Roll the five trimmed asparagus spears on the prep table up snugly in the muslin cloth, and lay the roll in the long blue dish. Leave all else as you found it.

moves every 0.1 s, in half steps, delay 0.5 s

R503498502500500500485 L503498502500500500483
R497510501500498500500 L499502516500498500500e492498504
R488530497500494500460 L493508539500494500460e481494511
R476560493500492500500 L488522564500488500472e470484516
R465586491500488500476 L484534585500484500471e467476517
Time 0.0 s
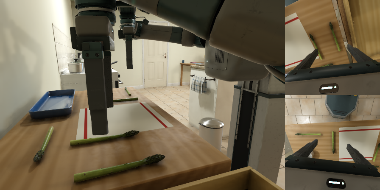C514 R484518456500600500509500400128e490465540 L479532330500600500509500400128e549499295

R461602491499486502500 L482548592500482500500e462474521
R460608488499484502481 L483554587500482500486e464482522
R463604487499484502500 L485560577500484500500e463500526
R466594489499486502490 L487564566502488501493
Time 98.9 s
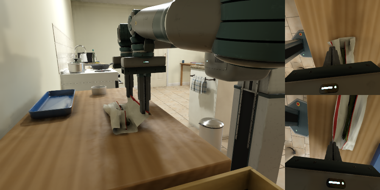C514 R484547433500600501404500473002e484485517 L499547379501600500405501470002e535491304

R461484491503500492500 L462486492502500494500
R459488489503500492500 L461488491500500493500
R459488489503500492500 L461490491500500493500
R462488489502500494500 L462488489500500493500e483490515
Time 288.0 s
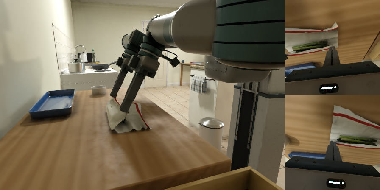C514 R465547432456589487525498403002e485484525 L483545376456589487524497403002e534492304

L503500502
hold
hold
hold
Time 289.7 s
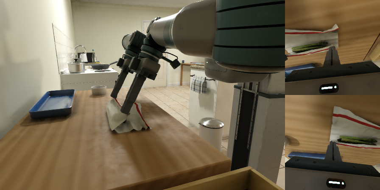C514 R466548432455588486525497403002e485485525 L484546376456589487524497403002e534493304

R505504503 L502506501
R503502502499500502500
hold
hold
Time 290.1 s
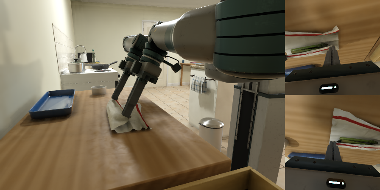C514 R467550433452587485525497403002e485487526 L484549376456589486524497403002e535495304

hold
R502498504500500500515 L502498501499500502514
R501498506500500500510 L503500499499500502510e501496498
R500498507 L502498497
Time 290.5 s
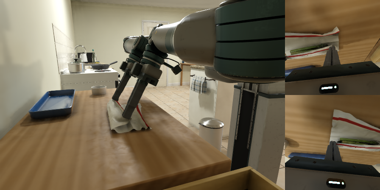C514 R467551433451586485525497403002e486488526 L484550376456588486524497403002e535496304

R500498507500500500506 L503498495500500500506
R502498508 L504496493
R502498508 L504498493
hold
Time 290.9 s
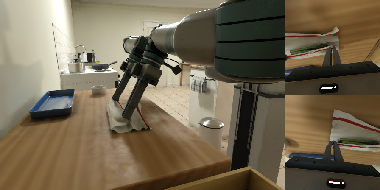C514 R467551433451586485525497403017e486488526 L484550376455588486524497403016e535496304

R502498504 L504498501
R508496503502500497500 L509496504501500498500
R512492503503500492500 L514494504502500494500
R517490507503500488500 L517490504504500491500
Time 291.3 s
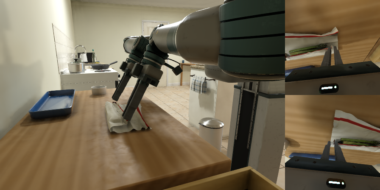C514 R467551434451586485525497403018e486488527 L485550375455588486524497403012e536495303

R521488509504500483505 L518488505504500486500
R525488509505500482500 L520488506504500483505
R528488509506500480500 L520488506505500482504
R528488509507500478500 L518488505505500482500
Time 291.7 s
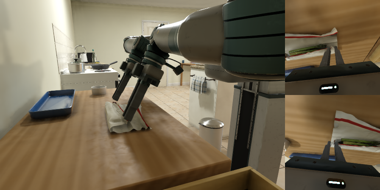C514 R467551435452586486525498403018e486488528 L486550375456589486524497403018e536495302

R529488510506500477500 L519486503505498482500
R531488508504500479500 L519486503505500482500
R532488509506500480505 L519484503505500482504
R531488508505500482500 L518486502506500484500
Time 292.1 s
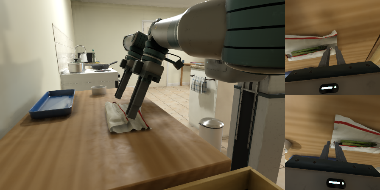C514 R471549436460591488525498403023e486485528 L488549375463592488524497403023e537493302

R528488504505500482500 L516486501506500484500
R524490504504500486500 L513488502503500488500
R518494505503500488500 L509490501502500489500
R511496505
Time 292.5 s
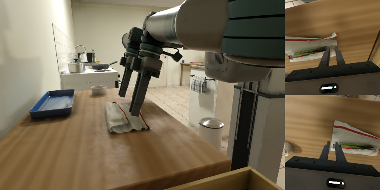C514 R475548437472596491524498403023e486483527 L491547376473596491524498403022e536491302

hold
R503498502500500500503
hold
R502498501500500500497
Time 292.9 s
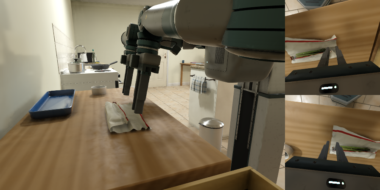C514 R480546438481598494524499403028e485482526 L494545376481598494524499403026e537490301

hold
hold
hold
hold
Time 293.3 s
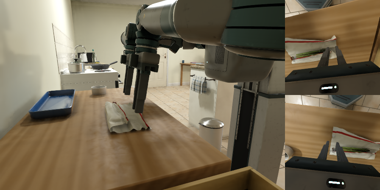C514 R480546438483598495524499403031e485482526 L494545376483598495524499403026e537489302

R512500503501502498500 L509500501502498497500
R523502506502502494503 L516504501503498492500
R532504507503504488500 L523508501503496488500
R539506507503506485500 L528512502504496486503
R539510507504508483495 L528516502504496483500
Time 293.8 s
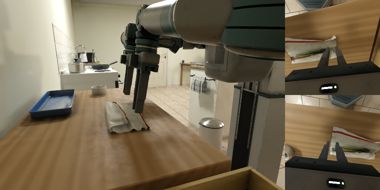C514 R480546438483598495524499403026e485481526 L494545376483598495524499403026e537489302

R539514507504506483500 L528518502504496483495
R537518506505506482500 L526518501504496483500
R534522506504506483500 L524518499506496484500
R532524507504506483500 L523518498506496484500
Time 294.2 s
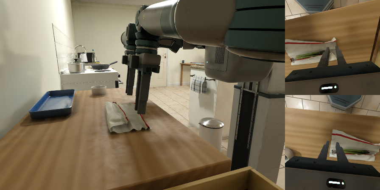C514 R484547439488599496523499403029e485482526 L496546376488599496525499403026e537490301

R527524506504506486500 L521520497504498486500
R521524504 L518520498
R517526504 L516520498
R512526503 L513516499
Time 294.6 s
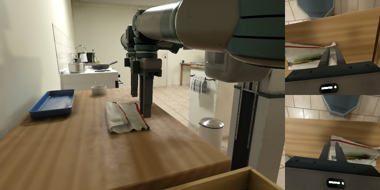C514 R490549439497600499519500402024e485484524 L501549375498600498528499404024e538491301

R508522503 L510512499
hold
R502506504
hold
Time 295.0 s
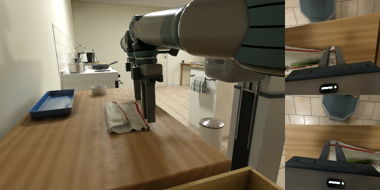C514 R494554440504600502516501401024e485488524 L504553375505600501529500404024e540493300

hold
hold
hold
hold
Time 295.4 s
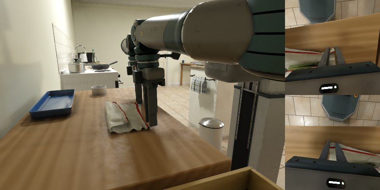C514 R495557440505600502515501401024e485490524 L505555374505600501529500404024e541495299

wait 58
R502498501 L502502504
R503500499 L502508504
L503510502
R503502499 L502512501
R503502499 L502510501e500502500
R503502499 L501510503
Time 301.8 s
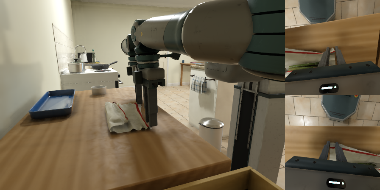C514 R495557440505600502515501401024e485490524 L505555374505600501529500404024e541495299

R503500499500500500497 L501506503
R502498501500500500509
R502498501
L502498501
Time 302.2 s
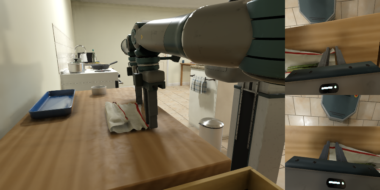C514 R495558440505600502515501401024e485491523 L505557374505600501529500404024e541496299

hold
hold
hold
hold
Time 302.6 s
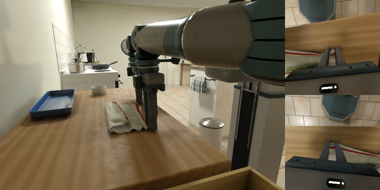C514 R495558440505600502516501401023e485491523 L505559375505600501529500404024e541496299

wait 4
R502502501 L503502502
R503506502 L503506502
R503510502 L503508502
L502508501
R501508503 L502506501
hold
L502504501
R502506501500500500496 L502504501499498497496
R502504501 L502504504
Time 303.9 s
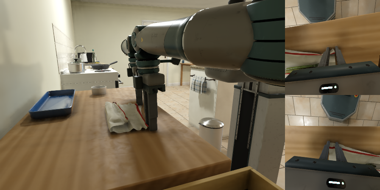C514 R495559440505600502515501401023e485491523 L505559375505600501529500404024e541496299

R503504499501500498496 L502504504498500499496
L501504506
R502504497501500498496 L501504506500500500496
R503504495 L500502507
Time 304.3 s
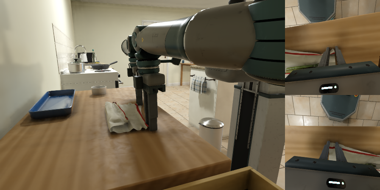C514 R495559440504600501516501401023e485492523 L505559375504600501529500404024e542496299

R503504495500500500497 L500504507500500500497
R503504495 L500504507
R502504497500500500497 L500502507498500499497
R502502497 L499504509
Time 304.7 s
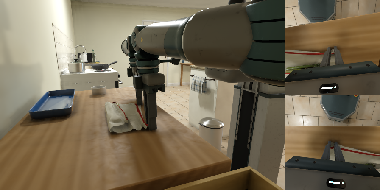C514 R495559439505600501516500401015e485492523 L505559375505600501529500404015e541496299

R502504497 L500504507500500500497
R502504497 L500504507
R504504498500500500497
L501502506501500498504
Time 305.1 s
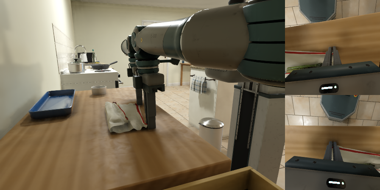C514 R495559438505600501515500401007e485492522 L505559376504600501529500404007e540497300

hold
R503504499500500500504 L502504504
hold
hold
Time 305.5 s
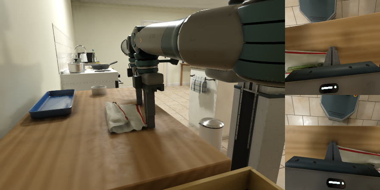C514 R495559438505600501515501401002e485492521 L504559376504600501529500404002e540497300

hold
hold
hold
hold
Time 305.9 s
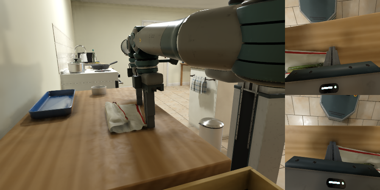C514 R495559437504600501515501401002e485492521 L504559377505600501529500404002e539497301

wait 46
R502500501 L502502501
R502498501 L502500501
R500492500499498497500 L501496503
R498486499 L501492503
R496480499 L501486503
R494478498501498498500 L501482503500502500500
R488476499501498498500 L499478502499502497500
R482474498499498497500 L496476499
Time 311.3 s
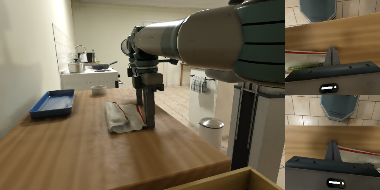C514 R495559437505600501515501401002e485492521 L504559377505600502529500404002e539497300

R478472497499496497500 L491474499501502496500
R475470498499496497500 L487472498
R473470497501496496500 L485470497502502497500
R476470496 L488470497502502497500
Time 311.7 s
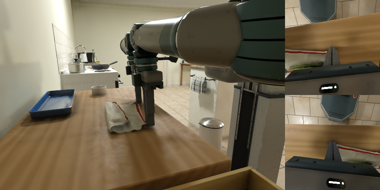C514 R494556437506600502516501401002e485490520 L504557377505600502529500404002e539496301

R478472497501496496500 L488470497501502496500
R478472497501496496500 L489470498501502496500
R478472497501494496500 L489472498501502496500
R479474498501494496500 L489472498501502496500
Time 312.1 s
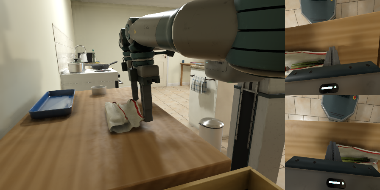C514 R490551436508600502518500402002e484487519 L502553376508600502528500404002e538494301

R482474498 L489476498501502496500
R482478498501496498500 L491478499501502496500
R486482500501496498500 L491482499
R487486501 L493484500
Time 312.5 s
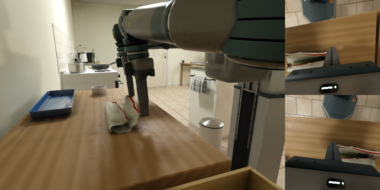C514 R486547435511599503521500402002e484485518 L500548375510599503527500404002e537492302

R494490501501498498500 L496490502501500498500
hold
hold
hold
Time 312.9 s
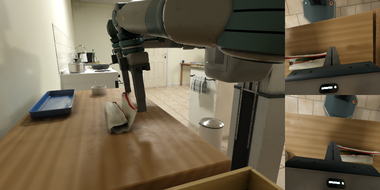C514 R483543434513599503523500403002e484483516 L498544375513599503525500403002e536490302

hold
hold
hold
hold
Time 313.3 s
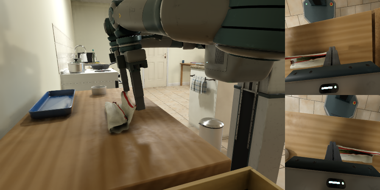C514 R481541434514599504525501403002e484482515 L497543375514599504525500403002e535489303

hold
hold
hold
hold
hold
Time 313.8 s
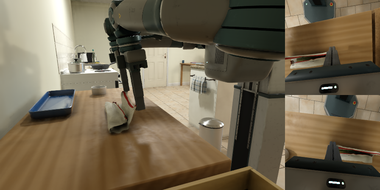C514 R481541434514599504525501403002e484481515 L497543375514599504525500403002e535489303

hold
hold
hold
hold
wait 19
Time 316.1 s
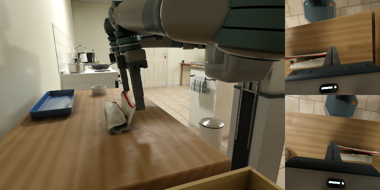C514 R481541434514599504525501403002e484481515 L497543375514599504525500403002e535489303

hold
hold
hold
hold
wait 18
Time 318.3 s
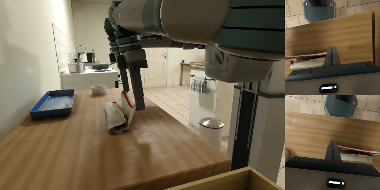C514 R481541434514599504525501403002e484481515 L497543375514599504525500403002e535489303

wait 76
R497490501498500499500 L499492502
R493482500499500497500 L496486499501500498500
R488474499501500496500 L491480499501500496500
R487470498502498494500 L488478497502500494500
R484470499503498492500e499478480 L486478496501500491500e485482512
R481474497503498492500e500474478 L486478496503500492500e489478509
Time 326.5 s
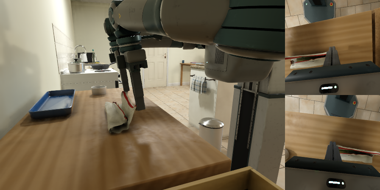C514 R481541434514599504525501403002e484482515 L497543375514599504525500403002e535489303

R481480497501498491500e500472478 L483482496503500492500e489478509
R479486496501498491500e500476478 L483486496503500492500e487480508
R476492496 L482490495503500492500e484484513
R476494496503500492500 L480494494500500493500
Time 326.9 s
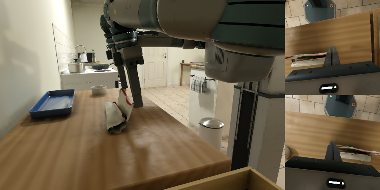C514 R479537433517598505525500403002e484480514 L495540374517598505525500403002e534488304

R476498496503500492500 L479498496500500493500
R476498496503500492500 L479498496503500492500e483492515
R477500494503500492500e499496466 L479498496503500492500e484488513
R479502496502500494500e499490468 L482498495502500494500e487482513
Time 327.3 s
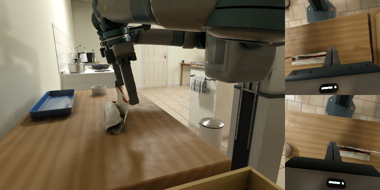C514 R475534432522597506526500403002e484475510 L492537373522597507525501403002e533484305

R481502497502500494500e502490472 L485498497501500496500
R485500497e503486478 L489496498
R491498499 L493496500
hold
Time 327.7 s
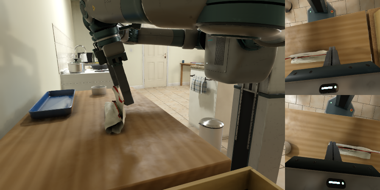C514 R471534431527596508526501403002e484475506 L488537372527596508525501403002e530483307

L502496501500500500500
hold
hold
hold
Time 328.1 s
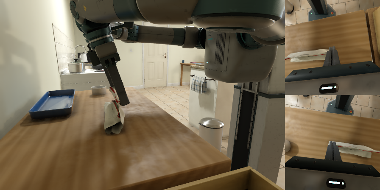C514 R467535430530595509526501403002e484473502 L485537371529595508525501403002e529481308

hold
hold
hold
hold
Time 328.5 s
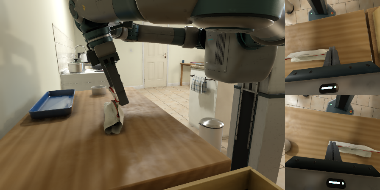C514 R467535430530595509526501403002e484472501 L485537371529595509525501403002e528481308

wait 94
R496500502501500498500 L498500503499500497500
R492502502 L494502501502500494500
R487504498502500494500 L488506499503500492500
R485506497502500494500 L485508497503500492500
R485506497503500492500 L484508499501500491500e481500518
R482508498502500494500e502502461 L485508497502500489500e478492519
R483508496502500494500e503500459 L487508498502500489500e482490524
